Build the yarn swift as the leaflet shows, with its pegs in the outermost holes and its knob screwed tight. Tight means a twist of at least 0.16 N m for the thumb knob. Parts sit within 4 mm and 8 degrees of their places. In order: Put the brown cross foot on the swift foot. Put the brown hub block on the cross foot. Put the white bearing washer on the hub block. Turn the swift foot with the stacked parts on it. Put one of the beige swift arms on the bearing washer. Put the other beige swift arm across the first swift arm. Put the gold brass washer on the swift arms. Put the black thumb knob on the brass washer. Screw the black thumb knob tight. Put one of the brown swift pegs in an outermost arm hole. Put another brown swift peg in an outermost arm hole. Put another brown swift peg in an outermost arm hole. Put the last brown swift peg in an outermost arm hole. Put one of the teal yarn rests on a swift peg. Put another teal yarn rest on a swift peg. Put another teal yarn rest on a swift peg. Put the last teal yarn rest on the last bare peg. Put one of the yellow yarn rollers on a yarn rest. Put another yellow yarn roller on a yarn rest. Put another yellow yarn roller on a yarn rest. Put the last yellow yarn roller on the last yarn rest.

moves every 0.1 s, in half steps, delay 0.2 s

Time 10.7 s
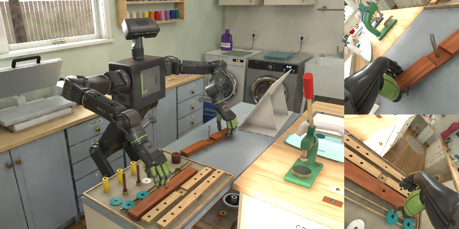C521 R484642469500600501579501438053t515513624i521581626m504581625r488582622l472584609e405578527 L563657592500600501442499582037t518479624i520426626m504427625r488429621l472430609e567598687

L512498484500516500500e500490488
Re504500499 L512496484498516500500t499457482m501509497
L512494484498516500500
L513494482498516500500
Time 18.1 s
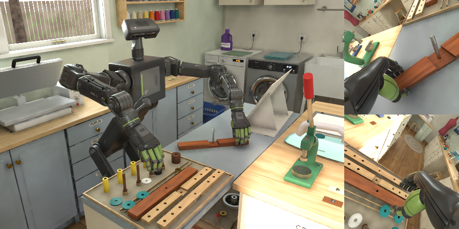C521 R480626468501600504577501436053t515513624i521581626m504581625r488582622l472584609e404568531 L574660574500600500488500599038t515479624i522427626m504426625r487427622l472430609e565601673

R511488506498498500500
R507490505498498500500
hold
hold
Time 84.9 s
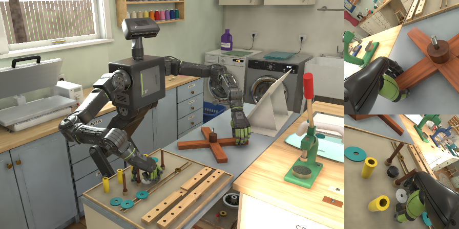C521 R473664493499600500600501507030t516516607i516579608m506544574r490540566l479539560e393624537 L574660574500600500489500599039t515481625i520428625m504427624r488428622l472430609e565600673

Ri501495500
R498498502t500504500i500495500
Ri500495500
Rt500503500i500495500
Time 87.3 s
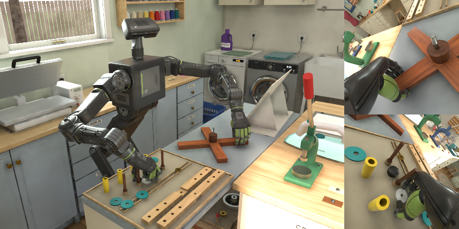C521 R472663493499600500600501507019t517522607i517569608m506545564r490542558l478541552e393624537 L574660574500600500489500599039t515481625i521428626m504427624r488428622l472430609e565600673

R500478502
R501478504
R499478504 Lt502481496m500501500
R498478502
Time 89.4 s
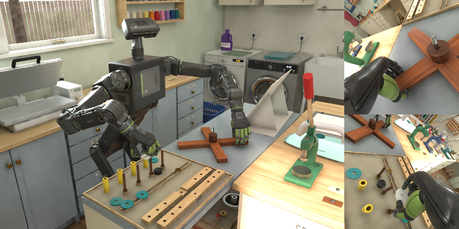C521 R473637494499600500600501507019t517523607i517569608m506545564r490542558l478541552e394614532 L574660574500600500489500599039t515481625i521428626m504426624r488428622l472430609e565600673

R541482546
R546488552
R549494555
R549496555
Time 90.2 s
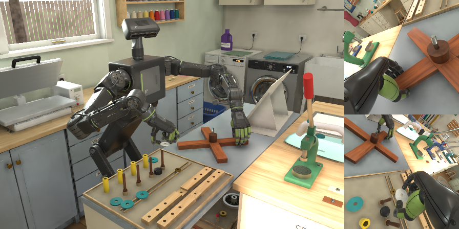C521 R492634514499600500600501507019t517523607i517569608m506545564r490542558l478541552e406619530 L574660574500600500489500599039t515481625i521427626m504426624r488428622l472430609e565600673

R549500557
R549498555
R549498555
R549500557
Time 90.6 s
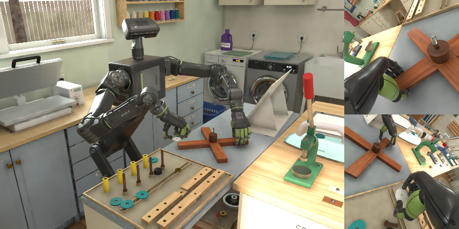C521 R504634526500600500600500507019t517523607i517569608m506545564r490542558l478541552e415623529 L574660574500600500489500599039t515481625i521427626m504426624r488428622l472430609e565600673

R551500557
R551500555
R549500553500502500500
R549500555
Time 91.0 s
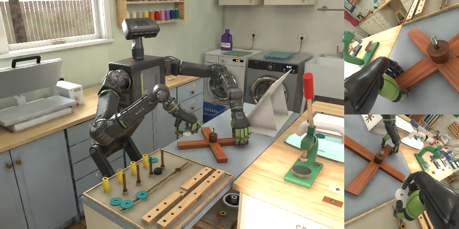C521 R514635536500600500600500507019t517523607i517569608m506545564r490542558l478541552e428626530 L574660574500600500489500599039t515481625i521427626m504426624r488428622l472430609e565600673

R549500555
R549500555
R547500556
R549504555t499502499i501494497r500501500
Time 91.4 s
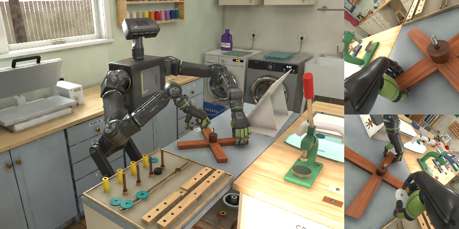C521 R526635549500600501600500506019t517523607i517569608m506545564r490542558l478541552e441628533 L574660574500600500489500599039t515481625i521427626m504426624r488428622l472430609e565600673

R549510555
R542514550
R535516543
R528514536
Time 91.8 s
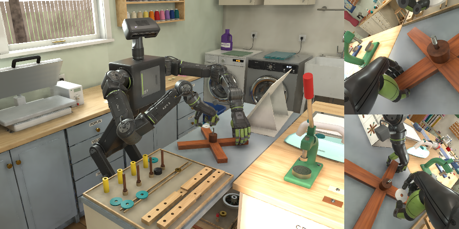C521 R537637561499600501600500506019t517522607i518569608m506545564r490542558l478541552e454629537 L574660574500600500489500599039t515481625i521427626m504426624r488428622l472430609e565600673

R523512531
R515508522
R508504513 Lt500481496i500513497
R503502506
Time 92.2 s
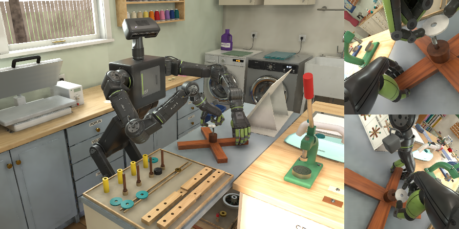C521 R544641569500600501600500506019t517522607i518569608m506545564r490542558l478541552e461631542 L574660574500600500489500599039t515481625i521427626m504426624r488428622l472430609e565600673

hold
hold
hold
hold
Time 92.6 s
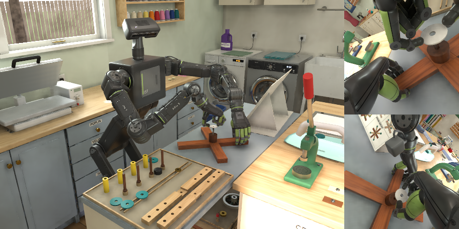C521 R546642571500600501600500506019t517522607i518569608m506545564r490542558l478541552e462631543 L574660574500600500489500599039t515481625i521428626m504426624r488428622l472430609e565600673

hold
R498498500
hold
R498498500
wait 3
R498498500504500501500
R498498498510500500500
R498500498512500500500
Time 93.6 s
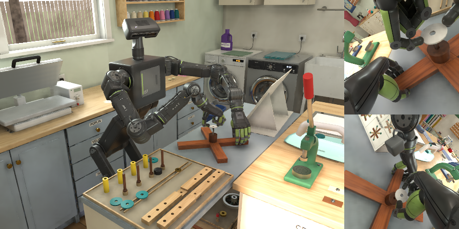C521 R546642571500600501600500506019t517522607i518569608m506545564r490542558l478541552e462631543 L574660574500600500489500599039t515481625i521428626m504426624r488428622l472430609e565600673

R498502500512500500500
R498502500
R498502500
R498502502
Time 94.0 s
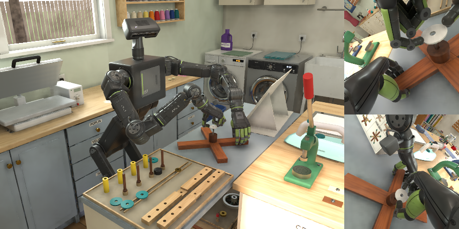C521 R546642571499600510600500506019t517522607i518569608m506545564r490542558l478541552e461633543 L574660574500600500489500599039t515481625i521428626m504426624r488428622l472430609e565600673

R500502502
hold
R498502502
R498502502
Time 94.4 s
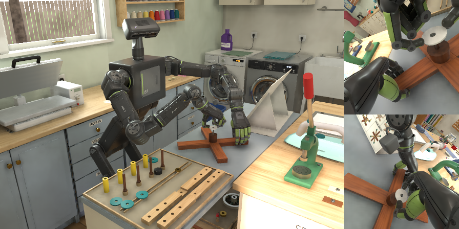C521 R546643571499600510600500506019t517522607i518569608m506545564r490542558l478541552e460633543 L574660574500600500489500599039t515481625i521428626m504426624r488428622l472430609e565600673

R498502500
R498502500
R498502500
R498504500
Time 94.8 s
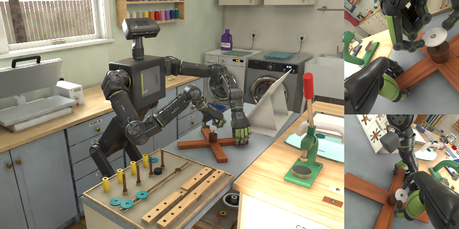C521 R546644571499600510600500506019t517522607i518569608m506545564r490542558l478541552e460633543 L574660574500600500489500599039t515481625i521428626m504426624r488428622l472430609e565600673

R498508500
R498510500
R498510500
R498508500
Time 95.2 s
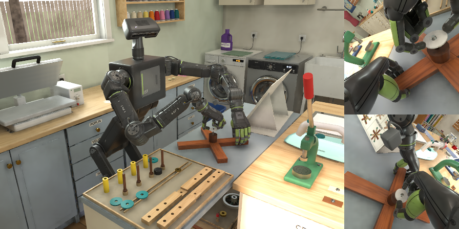C521 R546645571499600510600500506019t517522607i518569608m506545564r490542558l478541552e459634543 L574660574500600500489500599039t515481625i521428626m504426624r488428622l472430609e565600673

R498506500
R498508500
R498498500
hold
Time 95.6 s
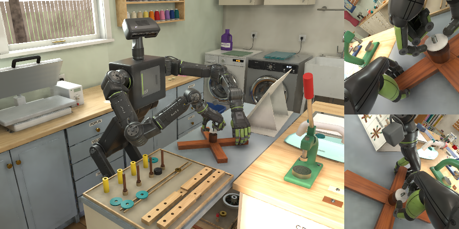C521 R546647571499600510600500506019t517522607i518569607m506545564r490542558l478541552e459635543 L574660574500600500489500599039t515481625i521427626m504426624r488428622l472430609e565600673

hold
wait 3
Rt499503498i500495499
R498500502
R498504502
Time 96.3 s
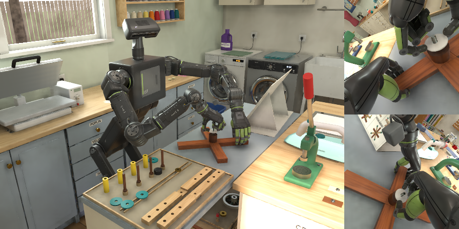C521 R546647571499600510600500506019t517522607i518569607m506545564r490542558l478541552e459635543 L574660574500600500489500599039t515481625i521428626m504426624r488428622l472430609e565600673

R498506502
R500506502
R500506502
R498508502
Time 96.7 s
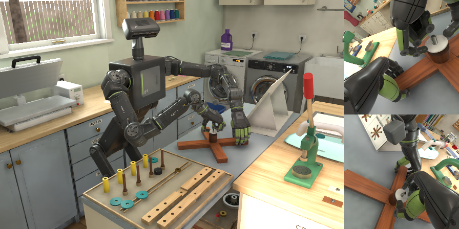C521 R546648571499600510600500506019t517523607i517569608m506545564r490542558l478541552e458636544 L574660574500600500489500599039t515481625i521428626m504426624r488428622l472430609e565600673

R498508500
R498506500
hold
hold
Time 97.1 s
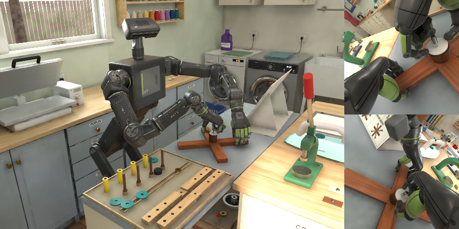C521 R546650571499600510600500506019t517523607i517569608m506545564r490542558l478541552e458637544 L574660574500600500489500599039t515481625i521428626m504426624r488428622l472430609e565600673

hold
Rt500501499i501497499
Rt500501500i500499500
Rt500498500i500502500
Rt499495500i499504500
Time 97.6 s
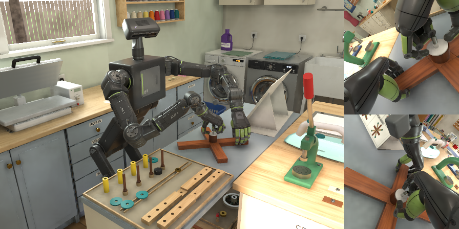C521 R546651571499600510600500506019t517523607i517569608m506545564r490542558l478541552e457637544 L574660574500600500489500599039t515481625i521428626m504426624r488428622l472430609e565600673

Rt499492501i499510499m500499502r500499502l500499501
Rt499495500i499508499m500499505r500498503l500500503
Rm500500506r500497504l500500503
Ri500501500m500500506r500498504l500499503
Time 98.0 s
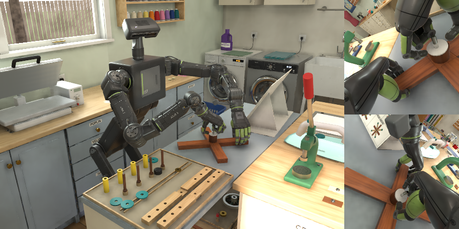C521 R546651571499600510600500506026t516518607i516574608m506545565r490542558l478541552e457637544 L574660574500600500489500599039t515481625i521428626m504426624r488428622l472430609e565600673

Rm500500505r500500502l500499502
Rr500500502
R498496500r500500502l500500502
R498492500
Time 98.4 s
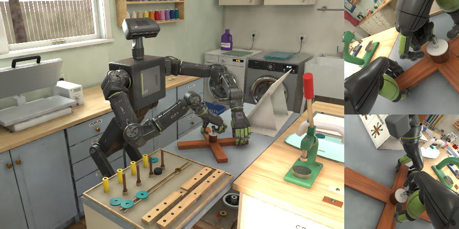C521 R546651571499600510600500506030t516516607i516579608m506544572r490539563l478540556e457637544 L574660574500600500489500599039t515481625i521428626m504426624r488428622l472430609e565600673

R500484500r500501502l501499503
R500474500
R498466500
R496458503
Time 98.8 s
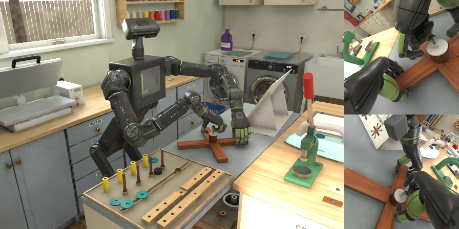C521 R546650570499600510600500506030t516516607i516579608m506544574r490539564l478540558e458636544 L574660574500600500489500599039t515481625i521428626m504426624r488428622l472430609e565600673

R495454497500502500500
R492456487498506500500
R486462478494508501500
R486470472492510501500
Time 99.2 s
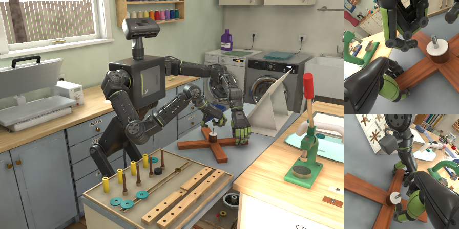C521 R546641570500600510600500506030t516516607i516579608m506544574r491540566l479539560e460632542 L574660574500600500489500599039t515481625i521428626m504426624r488428622l472430609e565600673

R487476470494512499500
R487482470494510499500
R488484474494508501500
R489486479494508501500
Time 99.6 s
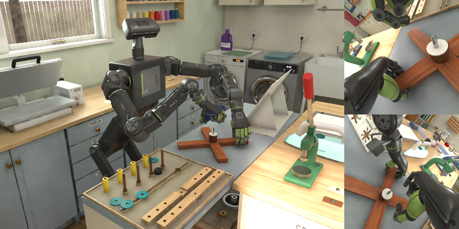C521 R543634564500600505600500498030t516516607i516579608m506544574r491540566l479539560e460628540 L574660574500600500489500599039t515481625i521428626m504426624r488428622l472430609e565600673

R490488485496506501500
R493492491
R497496494498502500500
hold
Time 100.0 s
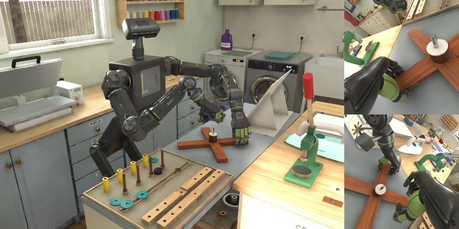C521 R541632559500600501600500493030t516516607i516579608m506544574r491540566l479539560e458626538 L574660574500600500489500599039t515481625i521428626m504426624r488428622l472430609e565600673

hold
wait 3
Rt501498503i500502504m500500503r500500501
Rt502492511i500510513m499503520r500496510l500500502
Rt501483516i502520516m498524542r498509538l501499522
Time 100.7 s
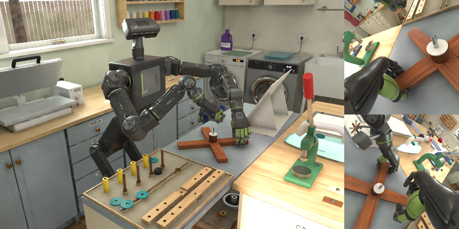C521 R541631557500600501600500491030t516516607i516579608m506544574r491540566l479539560e458626538 L574660574500600500489500599039t515481625i521428626m504426624r488428622l472430609e565600673

Rt499477512i504521510m498549545r496544554l497520545
Rt499481505i505511504m499557529r496562542l491554542
Rt499490500m500535508r499554516l491559521
Rt499496499i502503500m500518500r501528500l496544497
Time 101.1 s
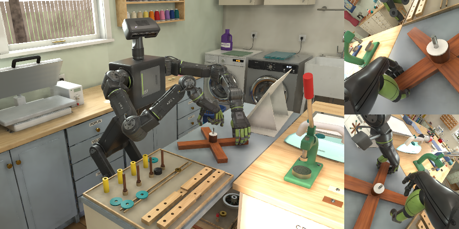C521 R541632557500600501600500491069t517499623i518600624m504566617r489549606l480539585e458626538 L574660574500600500489500599039t515481625i521428626m504426624r488428622l472430609e565600673

Rr501512498l501516494
Rl501508496
hold
hold
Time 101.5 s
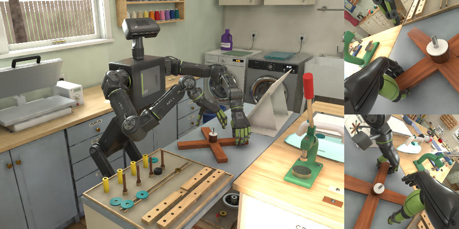C521 R541632557500600501600500491096t515488623i521606624m504605625r488604622l472600605e458626538 L574660574500600500489500599039t515481625i521428626m504426624r488428622l472430609e565600673

R495498495t500504501i500498501m500498500r500498500l500498501 Lt500483497i499512497r500503499
R492498489500502500500t500518502i500488501m500488500r500488500l500490505 Lt500492499i500505499m500501500r500501500
R487498480500506500500r500488500l500490505 Lt500501500i500499500m500499500r500499500
R483498470500508500500t500514500i500488500m500488500r500489500l500489504 Lt500503500i500497500m500497500r500497500l500497500
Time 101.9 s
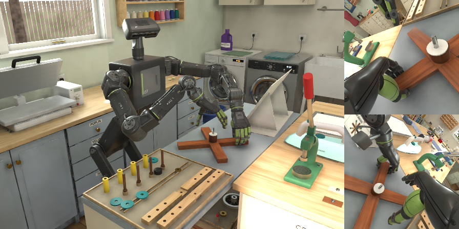C521 R540631557500600501600500491096t515489623i521606624m504605625r488606622l472602603e458626537 L574660574500600500489500599039t515481625i521428626m504426624r488428622l472430609e565600673

R480498459500508500500t500511500i500489500m500488500r500488500l500489502 L498494502t500504500i500496500m500495500r500495500l500495500
R476498449500510500500t500513500i500488500m500488500r500488500l500488501 L498488502t500512499i500486499m500487500r500487500l500482500
R473498443500512500500t500507500i500488500m500488500r500488500l500490500 L498480502t500510500i500488500m500491501l501486500
R473500441500512500500t500504500i500489500m500489500r500489500l500496500 L498474502t500506500i500492500m500494501
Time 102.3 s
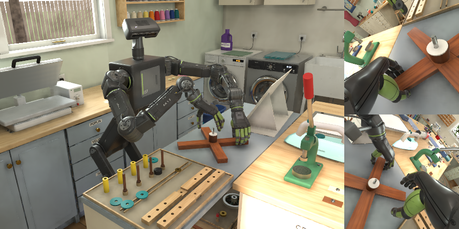C521 R538632552500600501599500487070t515507624i521591625m504592625r488592622l472589609e453626535 L574660574500600500489500599044t515484625i521425626m504424624r488425622l472429609e565600673

R473500441498512500500t500502500i500495500m500495500r500495500l500497500 L498468502i500499500l500496499
R471500442498512500500t500502500i500497500m500496500r500496500 L498464502
R471500442500514500500t500503500 L499462504l500498500
R473502441500514500500t500506499i500495499m500497499 L501460506500498500500
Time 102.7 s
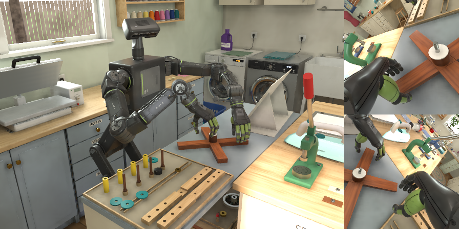C521 R532632537500600501597500477045t515516625i521576625m504576625r488576622l472578610e446625532 L574654574500600500489500599065t515493625i521413626m504414625r488413622l473413609e565598674

R473500441500512500500t500501500i500499500m500499500 L503458506500496500500
R471500442500512500500t499500500 L503460508500494500500
R471498444498512500500t500499500m500501500 L505464509500492500500
R471498444498512500500 L506470511500490500500e501478504
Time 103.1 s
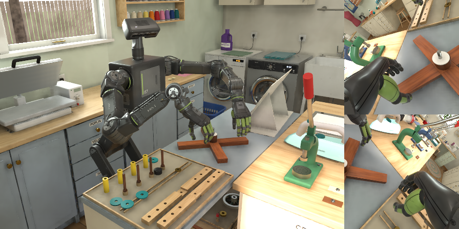C521 R525633523500600501595501468037t515521624i521573625m504573625r488575622l472577609e438624530 L575646575500600500487500599065t515493625i521414625m504414626r488413622l473411609e565594675

R473500443498512500500 L508474513500488500500
R473500441500514500500 L510478515500486500500
R471498442500514500500 L510480515500486500500
R471498442498512500500 L508482515500486500500
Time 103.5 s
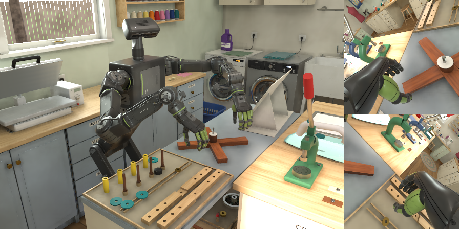C521 R519633510500600500591501459039t515520624i521574625m504574625r488575622l472577609e433623529 L576639577500600500480500598065t515493625i521414625m504414626r488413622l473411609e565589677

R473498441498512500500 L508482515500484500500
R475498441500512500500 L510482515500484500500
R475498441500512500500 L511482517500486500500
R473502441498512500500 L511482517500486500500
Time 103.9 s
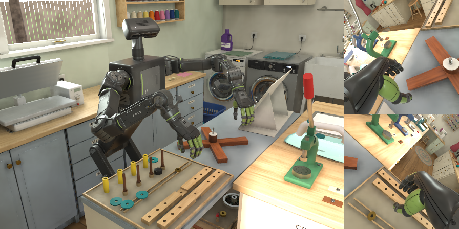C521 R513633496500600501587501450039t515520624i521574625m504574625r488575622l472577609e429621528 L579636579500600500468500595065t515493625i521414625m504414626r488413622l473411609e566587679

R471508444498512498500 L511482517500486500500
R471516446498512498500 L511482517500486500500
R476530451498508500500 L511482517500486500500
R480542459500504500500 L509482517500484500500
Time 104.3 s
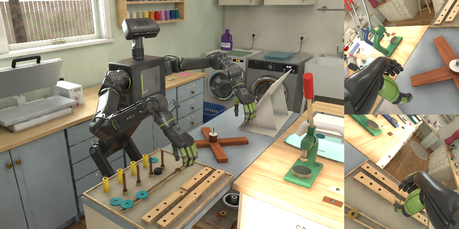C521 R507635482500600501582501442039t515520624i521574625m504574625r488575622l472577609e427619527 L581632582500600500458500591065t515493625i521414625m504414626r488413622l473411609e566584681

R483548468500502500500 L508482515500486500500
R484548476 L508482511500488500500
R487542484 L505484509500490500500
R490532487 L503488510500492500500
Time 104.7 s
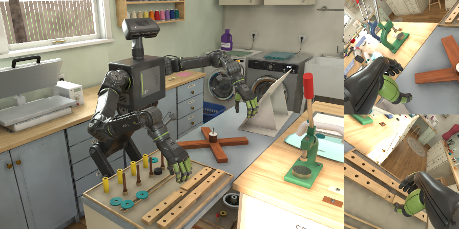C521 R502644472500600501579501439039t515520624i521574625m504574625r488575622l472577609e425621528 L583629585500600500448500585065t515493625i521414625m504414626r488413622l473411609e566582683

R495522493 L503492510e498490500
R498512498 L503496508500498500500
hold
R498498502
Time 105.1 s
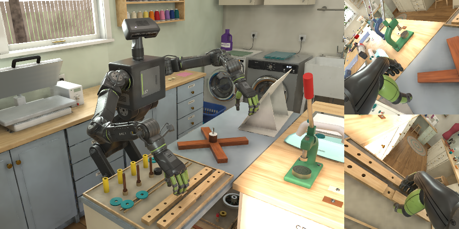C521 R500652468500600501579500439039t515520624i521574625m504574625r488575622l472577609e424623529 L585626586500600500443500582065t515493625i521414625m504414626r488413622l473411609e565580684

L498496502
hold
hold
hold
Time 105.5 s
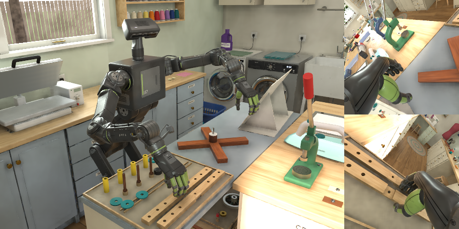C521 R500653468500600500579500439039t515520624i521574625m504574625r488575622l472577609e424624529 L585626587500600500442500582065t515493625i521414625m504414626r488413622l473411609e565579684

R501496504
hold
R501496506
R501496504
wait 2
